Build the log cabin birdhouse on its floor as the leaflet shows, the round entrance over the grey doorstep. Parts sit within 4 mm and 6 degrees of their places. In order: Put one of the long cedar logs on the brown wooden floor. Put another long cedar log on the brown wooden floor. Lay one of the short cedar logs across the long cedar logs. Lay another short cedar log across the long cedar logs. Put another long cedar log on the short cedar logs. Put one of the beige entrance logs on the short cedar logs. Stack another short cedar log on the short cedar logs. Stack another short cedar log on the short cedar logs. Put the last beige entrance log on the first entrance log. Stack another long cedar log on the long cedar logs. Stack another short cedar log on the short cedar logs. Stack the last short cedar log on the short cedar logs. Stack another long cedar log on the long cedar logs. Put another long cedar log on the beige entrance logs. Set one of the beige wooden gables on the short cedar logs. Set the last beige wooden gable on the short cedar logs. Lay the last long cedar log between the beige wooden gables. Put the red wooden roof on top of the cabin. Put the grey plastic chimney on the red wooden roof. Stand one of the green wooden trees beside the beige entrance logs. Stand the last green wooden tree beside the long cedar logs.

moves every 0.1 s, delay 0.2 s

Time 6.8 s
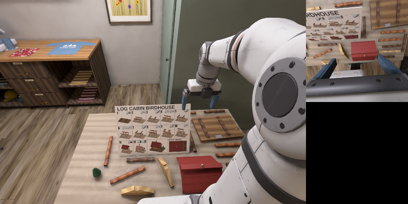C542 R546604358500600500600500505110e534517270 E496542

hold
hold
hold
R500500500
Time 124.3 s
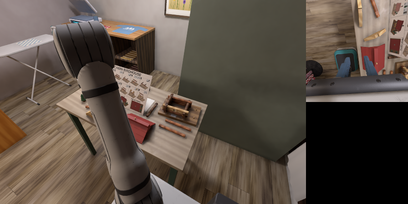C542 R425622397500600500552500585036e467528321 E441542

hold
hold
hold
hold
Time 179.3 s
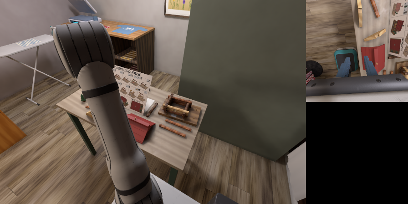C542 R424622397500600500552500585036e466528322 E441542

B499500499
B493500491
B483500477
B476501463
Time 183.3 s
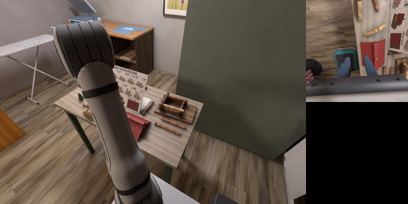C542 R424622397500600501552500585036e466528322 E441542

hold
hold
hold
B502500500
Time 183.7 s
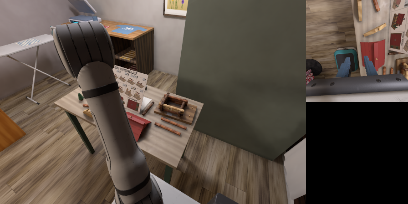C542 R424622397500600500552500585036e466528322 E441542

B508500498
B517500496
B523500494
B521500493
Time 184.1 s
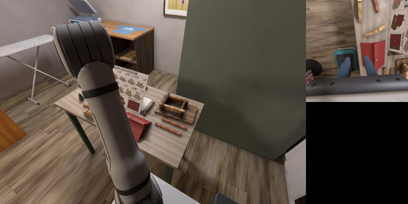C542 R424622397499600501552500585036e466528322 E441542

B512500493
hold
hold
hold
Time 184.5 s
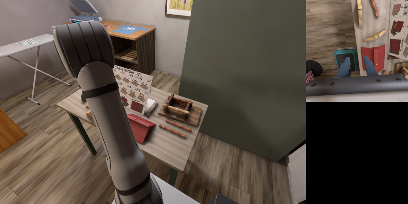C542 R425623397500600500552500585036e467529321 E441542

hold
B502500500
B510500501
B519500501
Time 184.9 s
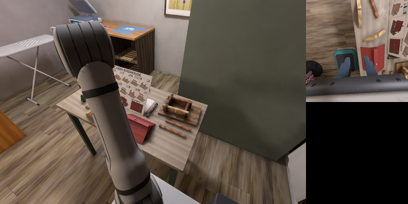C542 R424622397500600500552500585036e466528321 E441542

B522500501
B518500501
hold
hold
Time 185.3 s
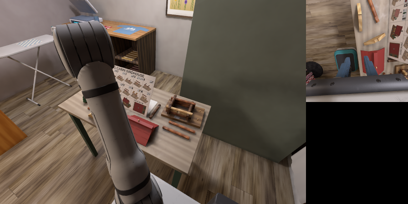C542 R425623397500600500552500585036e468528321 E441542

hold
hold
hold
hold
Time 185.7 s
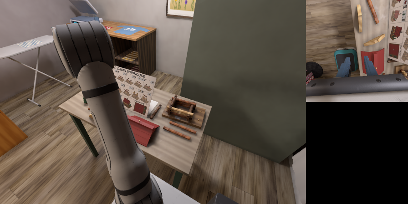C542 R424622397500600501552500585036e466528322 E441542

B500500500
B496500500
B486500500
B477500500
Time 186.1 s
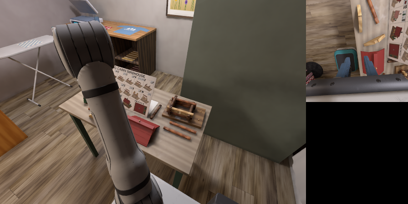C542 R424622397500600500552500585036e466528322 E441542

B476500500
B483500500
hold
hold
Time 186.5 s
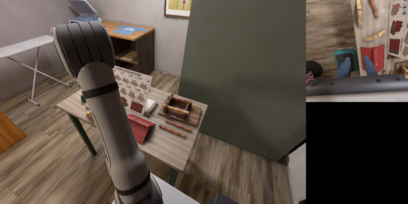C542 R424622397499600501552500585036e464528323 E441542

hold
hold
hold
hold
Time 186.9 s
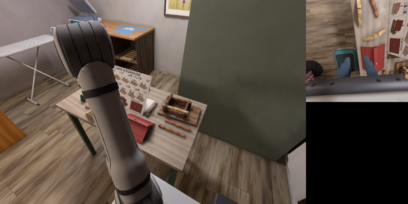C542 R424622397500600500552500585036e466528322 E441542

B499500500
B492500502
B481500504
B476500506
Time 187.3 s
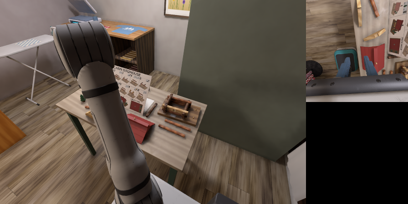C542 R424622397500600500552500585036e466528322 E441542

B480500507
B489500507
hold
hold
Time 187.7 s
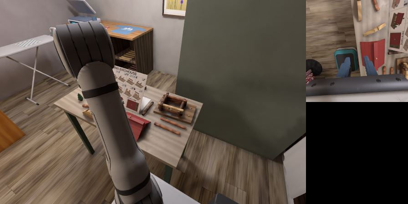C542 R424622397499600501552500585036e465528322 E441542

hold
hold
hold
hold
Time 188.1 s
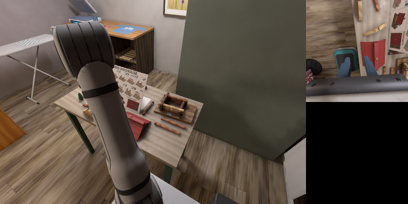C542 R424622397500600500552500585036e466528322 E441542

hold
hold
hold
B500500500
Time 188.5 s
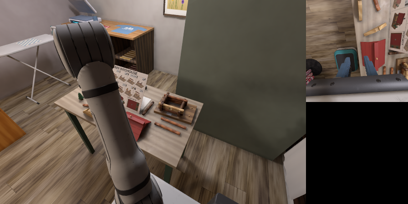C542 R424622397500600500552500585036e466528322 E441542

B504500499
B512500498
B520500495
B523500494
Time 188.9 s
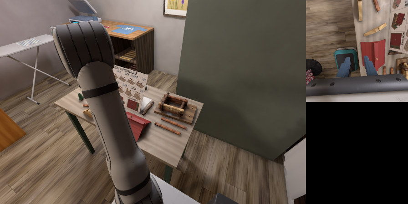C542 R424622397499600501552500585036e466528322 E441542

B518500493
hold
hold
hold
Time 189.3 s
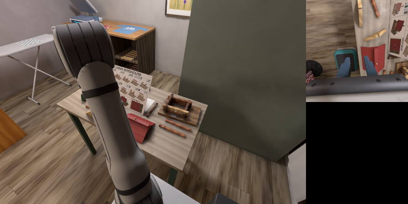C542 R425623397500600500552500585036e467529321 E441542

hold
hold
hold
hold
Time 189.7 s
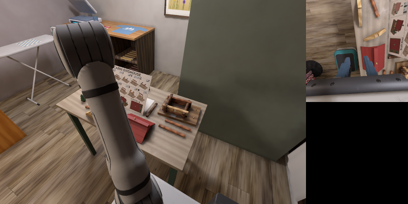C542 R424622397500600500552500585036e466528321 E441542

B498500500
B489500502
B479500504
B476500506
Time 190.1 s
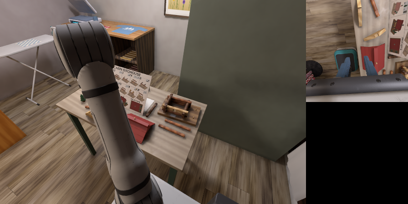C542 R424623397500600500552500585036e466528321 E441542

B481500507
hold
hold
hold
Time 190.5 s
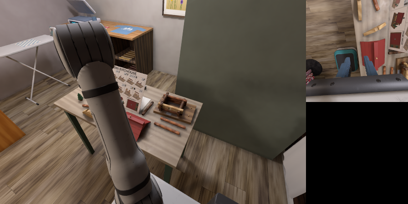C542 R424622397499600501552500585036e465528322 E441542

hold
hold
hold
hold
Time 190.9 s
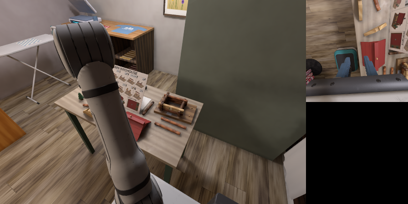C542 R424622397500600500552500585036e466528322 E441542

B502500500
B509500498
B519500496
B523500494
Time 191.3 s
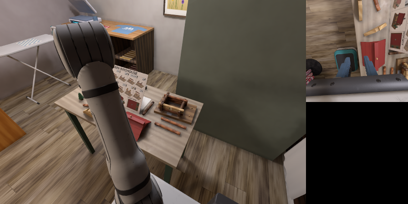C542 R424622397500600501552500585036e466528322 E441542

B519500493
B510500493
hold
hold
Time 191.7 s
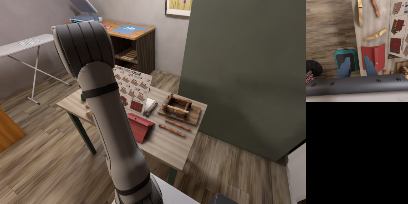C542 R425623397500600500552500585036e467529321 E441542

hold
hold
hold
hold
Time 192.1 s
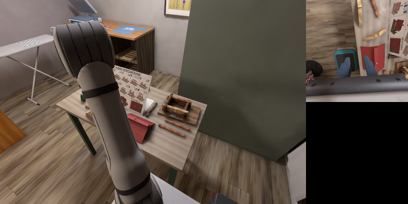C542 R424622397500600500552500585036e466528321 E441542

B497500501
B487500502
B478500505
B476500506
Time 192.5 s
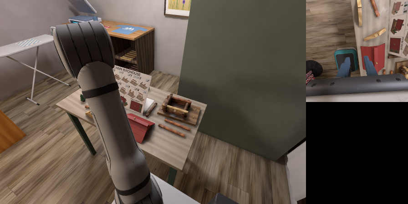C542 R425623397500600500552500585036e466528321 E441542

B483500507
hold
hold
hold
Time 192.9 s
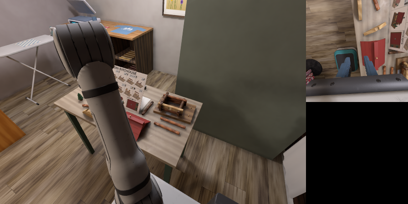C542 R424622397499600501552500585036e465528322 E441542

hold
hold
hold
hold
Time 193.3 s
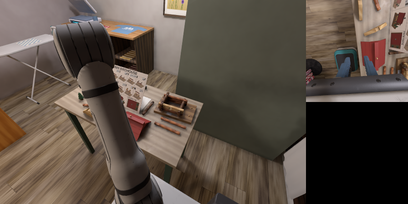C542 R424622397500600501552500585036e466528322 E441542

hold
hold
B503500499
B511500498
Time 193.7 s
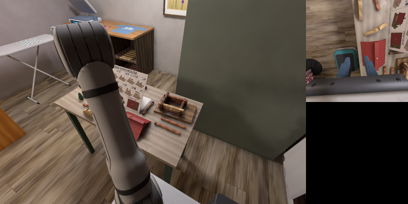C542 R424622397500600500552500585036e466528322 E441542

B520500496
B523500494
B518500493
hold
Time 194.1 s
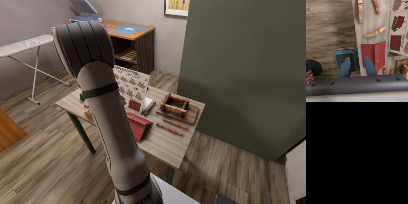C542 R424622397500600501552500585036e467528321 E441542

hold
hold
hold
hold
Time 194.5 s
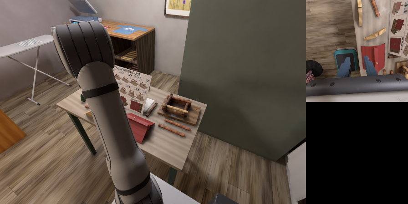C542 R424622397500600501552500585036e465528322 E441542

hold
hold
hold
hold
